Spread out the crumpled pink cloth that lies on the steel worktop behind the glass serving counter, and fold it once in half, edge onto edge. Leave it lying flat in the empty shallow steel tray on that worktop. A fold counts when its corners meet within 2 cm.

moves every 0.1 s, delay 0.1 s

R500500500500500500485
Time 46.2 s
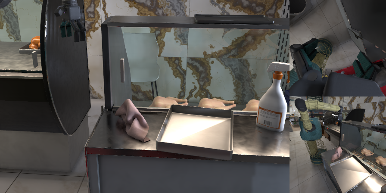C522 R417582614500600500564500423112e388519497

R502500485500499500500
R505500461500497500474
R507500443500495500500e498522447
R508500439500495500480e498528444
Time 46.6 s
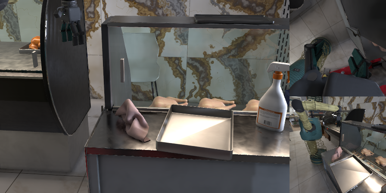C522 R419583602500600500566500425081e387521490

R510501442500495500500e497530447
R510500444499495500483e496532450
R512501444499494500500e496535455
R517502444499492500488e496537459
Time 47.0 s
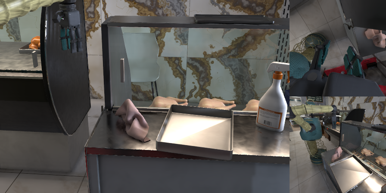C522 R423583577500600501572501430053e386535465

R522502446498490500500e497538464
R526502449498489500489e500541469
R529503450499488500500e507553474
R530504450499487500500e511560479
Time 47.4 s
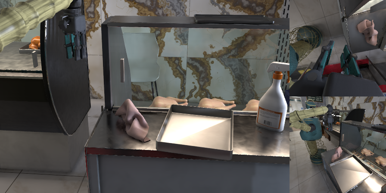C522 R433584554500600501582500442032e385553449

R523504462499491500500e507542487
R510502483
hold
hold
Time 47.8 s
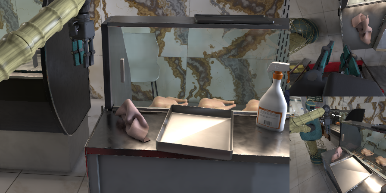C522 R442586540499600502587501451032e388571442

hold
hold
R497501505499499500500
R500505506499498502500
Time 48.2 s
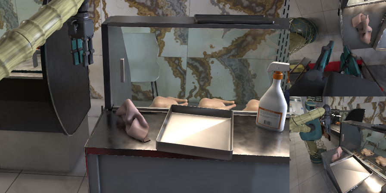C522 R441585541500600500587500451032e388568443

R503509506499496504500
R506512506500495505500e501496503
R508515506500495506500e501490506
R509518507500494506500e502486510
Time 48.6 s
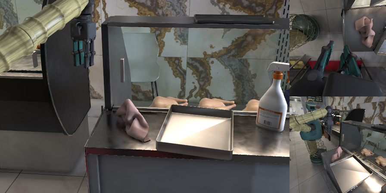C522 R441589545494600499590505457032e389566445

R508520511500493507500e503483513
R506519515500492508500e503479516
R506521515501493508500e503477518
R508523513501493508500e503477519
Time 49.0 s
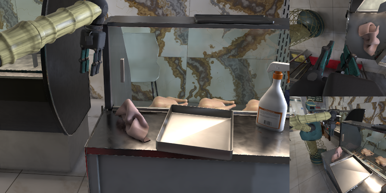C522 R445598549482598497593516467032e390558451

R511524510502494507500e503478520
R514525507502495507500e502476522
R517525503503495506500e501475525
R520525500504496505500e501474527
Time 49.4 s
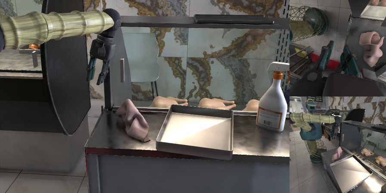C522 R451609553471596497593528476032e391547461

R521522498503497503500e500474528
R522518496503498501500e499473530
R524516493503499499500e498475531
R527513489503499498500e497476531
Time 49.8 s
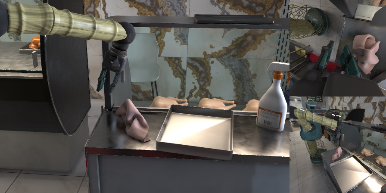C522 R461619552466594501592533481032e392536474

R529509486503499496500e497476532
R529505485502499494500e496477532
R529501483501499492500e495479531
R530496482501498491500e495481530
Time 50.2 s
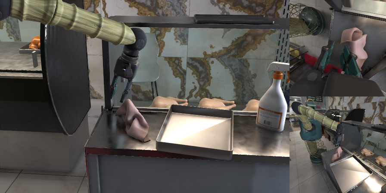C522 R473623545471596504594529484032e391526488

R530492482500498491500e495483530
R528489483499498491500e495484529
R526487484499498490500e494486526
R524485485498498490500e494488524
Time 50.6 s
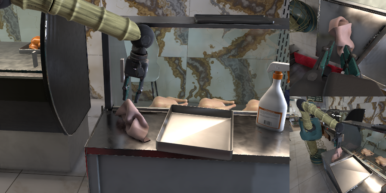C522 R487620537484599504598517487032e389519501

R521485486498498491500e495490521
R518486489498498493500e496491518
R514487491498498494500e496493515
R511489493498499495500e496494512
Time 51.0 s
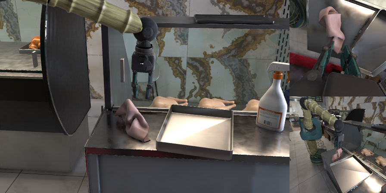C522 R496613531495600501599505490032e387515510

R507492495499499496500e497496509
R504495498
hold
hold
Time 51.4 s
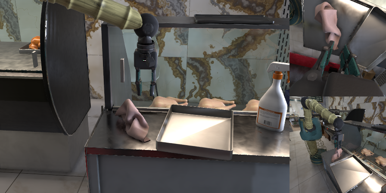C522 R499611529500600500600500491032e386513513

hold
hold
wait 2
R499499501
R498499501
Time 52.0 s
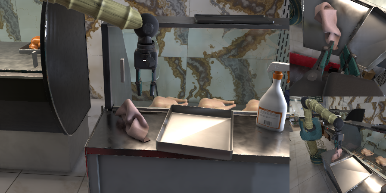C522 R499611529500600500600500491032e386513513

hold
hold
hold
R501518500
R503536500
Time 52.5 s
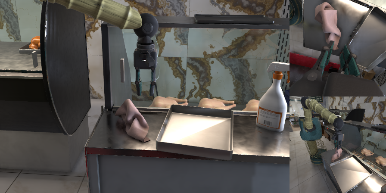C522 R499611530500600500600500491032e386513513

R504545500
R503544500
R502542500
R502538500
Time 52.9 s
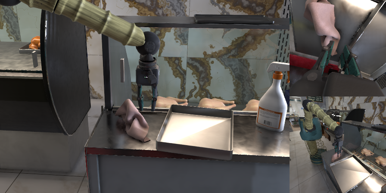C522 R500629530499600500600501491032e392520514

R501524500500500499500
hold
hold
hold
